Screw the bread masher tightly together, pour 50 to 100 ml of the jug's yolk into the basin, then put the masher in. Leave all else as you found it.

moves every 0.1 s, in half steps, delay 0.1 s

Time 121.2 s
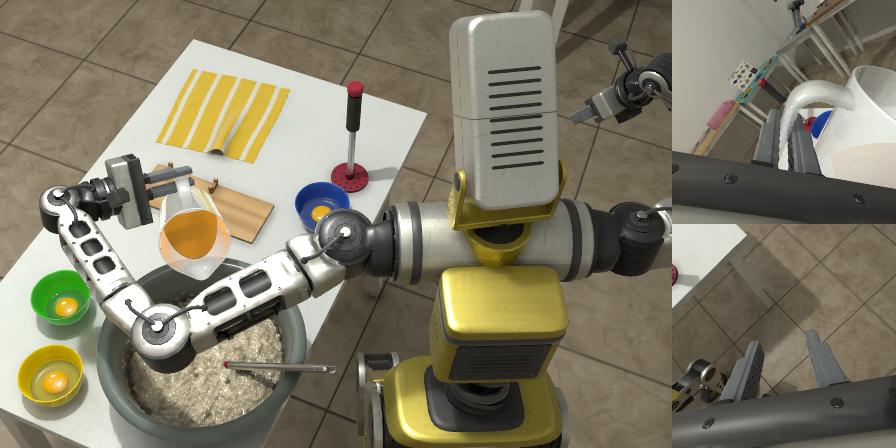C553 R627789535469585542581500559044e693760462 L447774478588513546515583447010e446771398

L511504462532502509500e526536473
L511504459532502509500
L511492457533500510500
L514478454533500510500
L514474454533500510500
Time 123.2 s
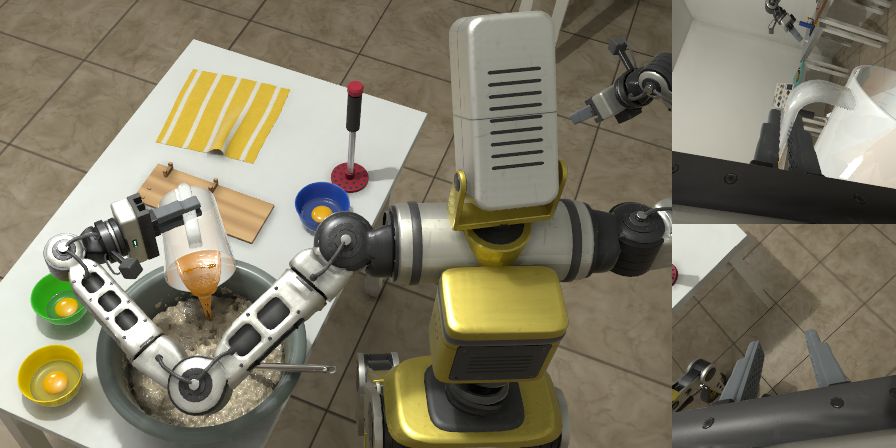C553 R627789535469585542581500559044e693760462 L453769459587501549500600497010e459785387

hold
hold
hold
hold
hold
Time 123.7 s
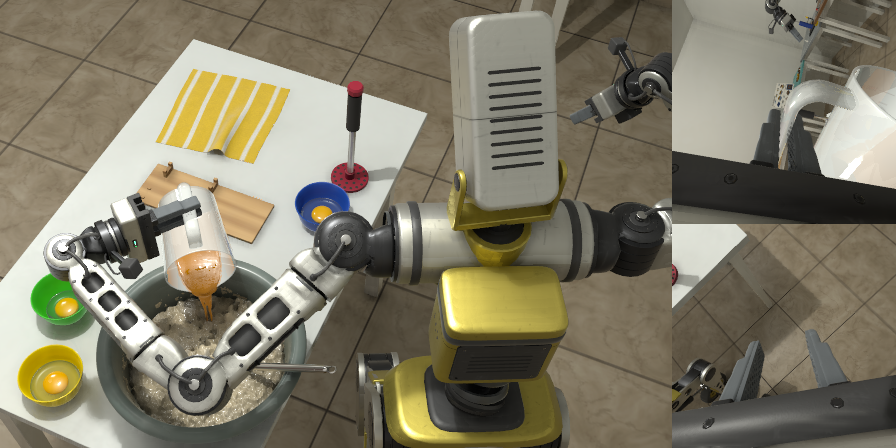C553 R627789535469585542581500559044e693760462 L453769459587501549500600497010e459785387

hold
hold
hold
hold
L500500503498500499500
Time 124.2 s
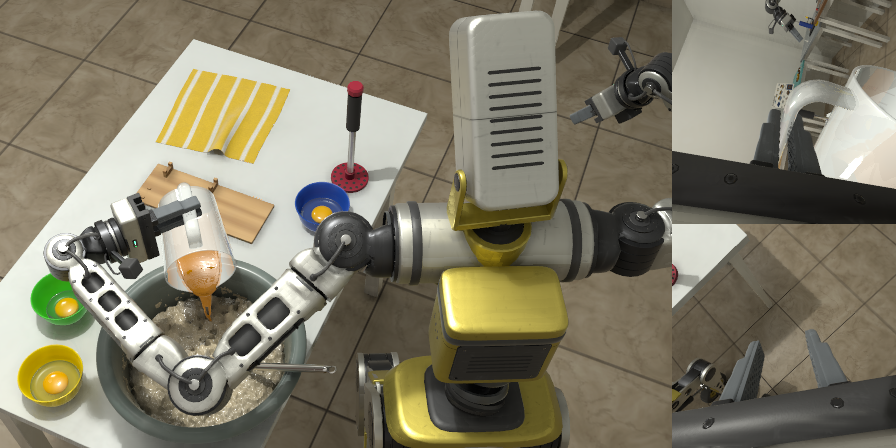C553 R627789535469585542581500559044e693760462 L453769459587501549500600497010e459785387

L494508522485500495500
L487516539472500492500
L486524546468500491500
L488524545467498490500
L489512543467498490500
